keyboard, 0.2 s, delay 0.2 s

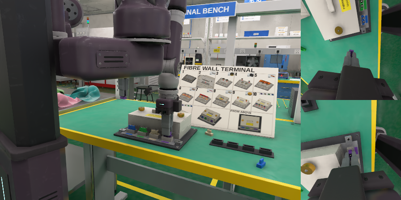R 64 261 704, 1 100 0, -47 1 -88, 8. L -112 159 878, 0 100 0, -79 0 -62, 5. Base. Camera 308, 0 21 98, 100 -2 0

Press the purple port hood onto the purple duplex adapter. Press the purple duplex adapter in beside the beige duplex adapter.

R> d1 f5 x8 L> x5
